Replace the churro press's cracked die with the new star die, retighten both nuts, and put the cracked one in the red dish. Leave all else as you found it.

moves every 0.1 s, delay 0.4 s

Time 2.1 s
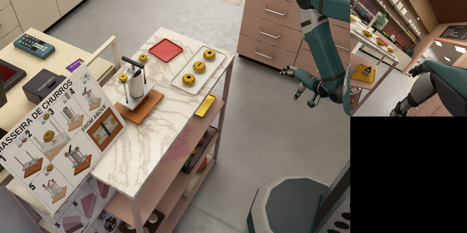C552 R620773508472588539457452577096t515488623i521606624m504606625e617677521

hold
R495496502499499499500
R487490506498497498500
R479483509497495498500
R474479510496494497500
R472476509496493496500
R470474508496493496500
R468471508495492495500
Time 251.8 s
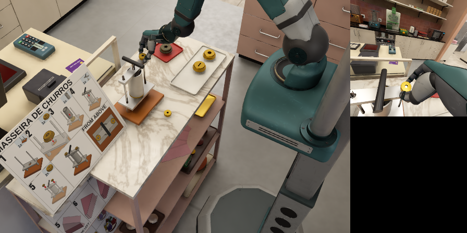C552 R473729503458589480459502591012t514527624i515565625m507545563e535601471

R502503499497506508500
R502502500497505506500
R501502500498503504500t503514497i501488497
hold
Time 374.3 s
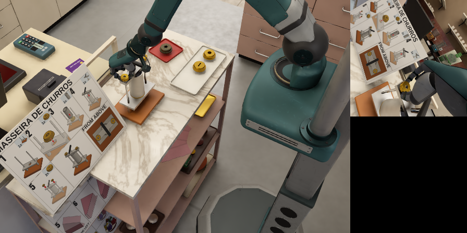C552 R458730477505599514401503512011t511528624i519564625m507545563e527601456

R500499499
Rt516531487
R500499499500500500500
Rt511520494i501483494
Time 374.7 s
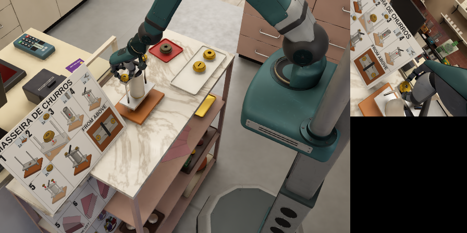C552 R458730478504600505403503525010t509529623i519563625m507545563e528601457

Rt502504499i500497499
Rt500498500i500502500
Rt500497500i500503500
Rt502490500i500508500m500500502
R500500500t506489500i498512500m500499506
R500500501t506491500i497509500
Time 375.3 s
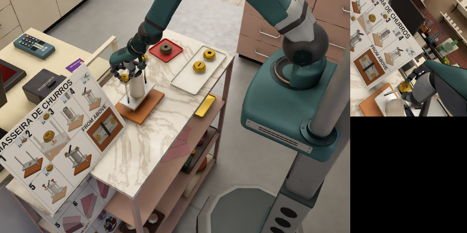C552 R458730477505600504403503525011t508528623i519565625m507545563e528601457

Rt505497501i497503501m500500506
R500498501m500500506
R501493500i499499500
R501487500500500501500
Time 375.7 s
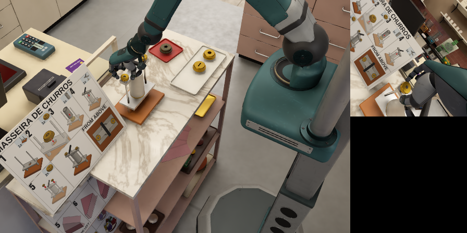C552 R458730477505600504403504525026t511518624i518575625m507544566e528601457

R500484499
R501484500i500501500
R501484501m500500501
R503484504500501500500
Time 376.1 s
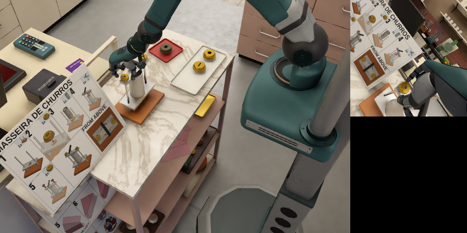C552 R458728477505600504403503525027t515517624i515575626m507544573e528600456

R506482510500503500500
R509483516500504500500
R511488519500505500500
R512493520500504500500
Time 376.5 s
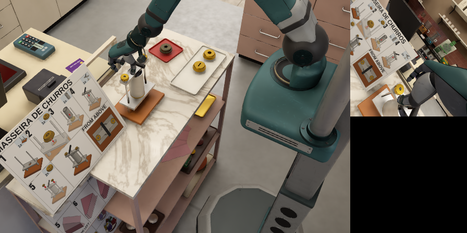C552 R458721477504600504403503526028t515517625i515576625m507544574e532596455

R513498521501504499500
R514500523501504499500
R515501524502503499500
R514502523502502499500
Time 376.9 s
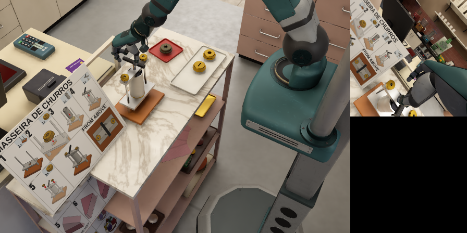C552 R462716484504600504405502531028t515517625i515576625m507544574e537592456

R513503521503501499500
R512506520504499499500
R511511518505497498500
R509516515505495497500
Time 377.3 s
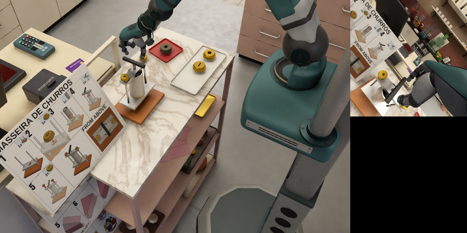C552 R467716492505600506407503535028t515517625i515576625m507544574e540591459

R505518510505494497500
R503518506505494498500t501501500i500499500
R502518503504495499500
R501517501503496499500
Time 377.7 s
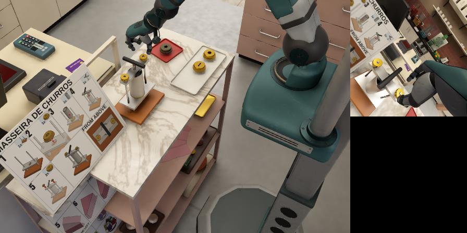C552 R472719500507599511406503534028t515517625i515576625m507544574e540592463

R501515500502497500500
R500512499
hold
hold
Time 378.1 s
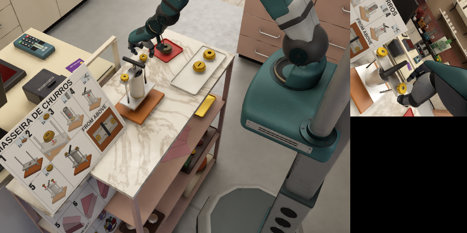C552 R473726502509598518404504526027t515518625i515575625m507544574e537596466

hold
hold
Rt500504500i500496500
R500499501t500505500i500495500
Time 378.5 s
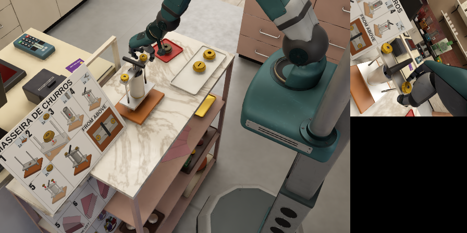C552 R473730502508598519403503524027t515518625i515575625m507544574e534599468

Rt500505500i500495500
Rt500505500i500495500
Rt500505500i500495500
Ri500495500
Rt500505500i500497500
R500500500499501500500t500505500i500500499
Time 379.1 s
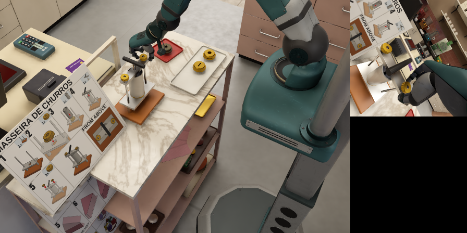C552 R473730502508598519403503524020t515522625i515571625m507544574e534599468

R500500501497505501500t500503499i501495499
R500500502494509502500t501515495i502483495m500500498
R500499502492512502500t502526490i504471490m500500497
R500499502491514503500t503532487i505467486m500500497
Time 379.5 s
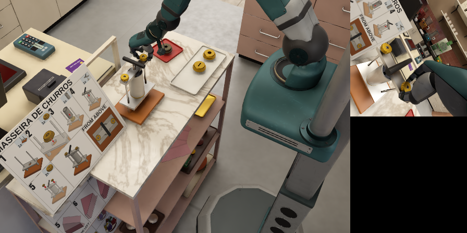C552 R473730502508598519403503524014t516526625i515567626m507544574e534599468

R501499503491516504500t504532487m500500497
R502499503491517505500m500500497
R502499503491517505500t507533486m500500497
R502499503491517506500m500500497
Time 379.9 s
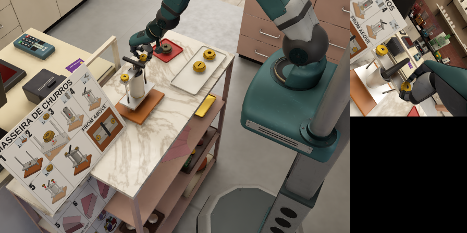C552 R473730503508599511406504535011t515528624i515565625m507544573e534599468

R502499503492516506500
R502499503493514506500t511532487m500500497
R502499503494512505500
R502499503495509504500t514532487m500500497
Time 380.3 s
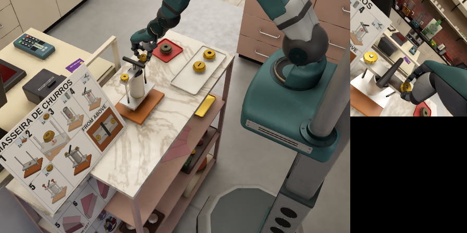C552 R473730503502600497416503555010t511529624i518564625m507544569e535600469

R502499502498505502500
hold
Rt516532486m500501498
hold
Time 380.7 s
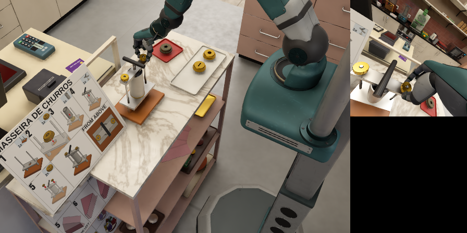C552 R473730503492599487429503570010t509529624i518564625m507544566e535600470

R501499502499503501500
R502500502497507503500
R502500502495511506500t517533486i503470486
R503500502494514508500
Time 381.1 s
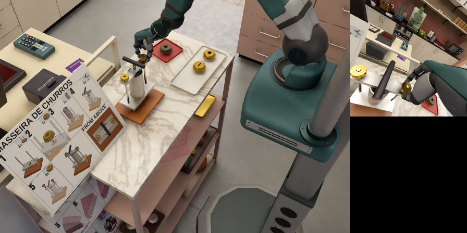C552 R473730503490598486431503572010t509529624i518564625m507544564e535600470

R504500502493516510500
R504501502493516510500i505471487
R504501502494514510500
R504500502495512509500
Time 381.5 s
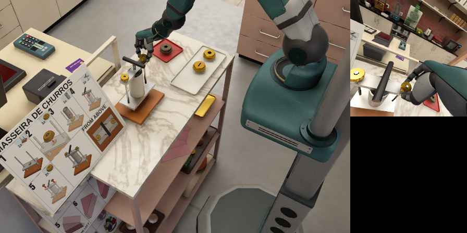C552 R473730503484597483437503577010t510529624i518564625m507545562e536600470

R503500502496509507500
R502500502498505504500
hold
hold
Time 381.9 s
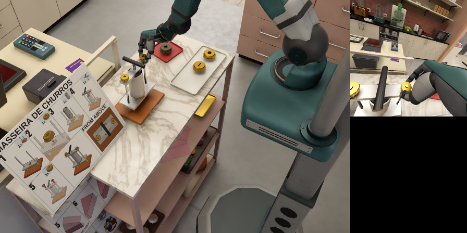C552 R473730503467592479453503588011t514528624i516565625m507545562e535600471

Rt512529489i503473489
Rt505512497i500488497
Rt500499500i500501500
Rt500497500i501503500
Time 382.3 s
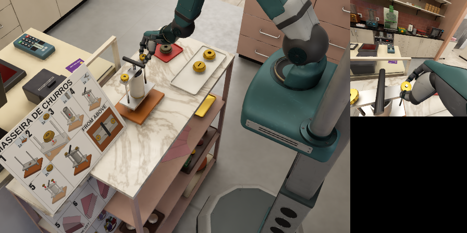C552 R473730503460589479460503591011t514529624i517565625m507545562e535601472

Rt501496500i501504500
Rt502489500i500510500m500499504
Rt502489500i499509500m500499506
Rt501494500i498505500m499500507
Rt501499500m499500506
Rt500502500m500500506
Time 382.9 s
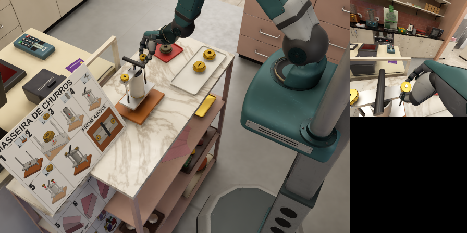C552 R474730503460589479460503592016t513525624i517568626m507545562e535601472

hold
R500500500500499498500m500500503
R499500500501496496500
R499499500503494495500
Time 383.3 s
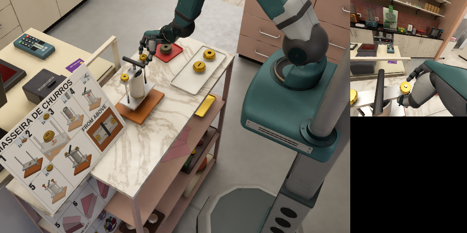C552 R474730503460589479460503592028t515517624i515576626m506544570e535601472

R499499499503493494500
R499499499504492493500
R498499500504490493500
R498499500505489492500
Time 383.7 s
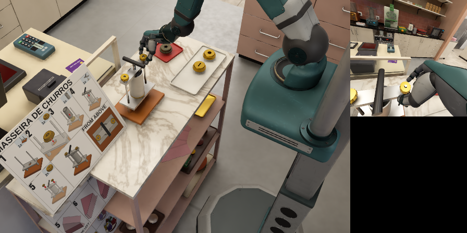C552 R474730503462590479458504591027t515518624i515576626m506544574e535601472

R498500499505488492500
R498500499506487492500
R498500499507486492500
R499500499507485492500
